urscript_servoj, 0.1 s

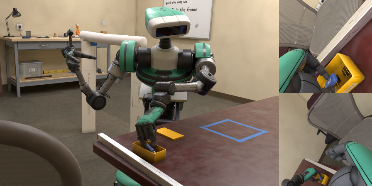R joints 33 27 47 127 83 -89 68, 485 -340 296, 38 92 -12, 91 -39 -12, 96, tips 15 -12 123, 21 106 124, 4 106 125, -13 107 122, -28 104 102. L joints 94 -1 -59 42 47 -57 -14, 778 -25 40, 22 21 -95, -69 72 0, 6, tips 15 -32 124, 16 -60 126, 6 -44 64, -10 -42 57, -22 -41 52. Torso joints 92. Camera 1767 39 464, -97 -10 -23, -11 99 3
servoj([0.5791, 0.4681, 0.8271, 2.2108, 1.4461, -1.5497, 1.1792]) # right
rq_move(0) # right
set_thumb([0.015, -0.012, 0.123]) # right
set_index([0.021, 0.106, 0.124]) # right
set_middle([0.004, 0.106, 0.125]) # right
set_ring([-0.013, 0.107, 0.122]) # right
set_little([-0.028, 0.104, 0.102]) # right
servoj([1.6390, -0.0130, -1.0294, 0.7302, 0.8155, -0.9989, -0.2491]) # left
rq_move(239) # left
set_thumb([0.015, -0.032, 0.124]) # left
set_index([0.016, -0.060, 0.126]) # left
set_middle([0.006, -0.044, 0.064]) # left
set_ring([-0.010, -0.042, 0.057]) # left
set_little([-0.022, -0.041, 0.052]) # left
set_torso([0.092])

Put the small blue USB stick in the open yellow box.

rq_move(237) # left
set_thumb([0.015, -0.031, 0.124]) # left
set_index([0.015, -0.062, 0.126]) # left
set_middle([0.006, -0.044, 0.065]) # left
set_ring([-0.011, -0.042, 0.058]) # left
set_little([-0.021, -0.041, 0.052]) # left
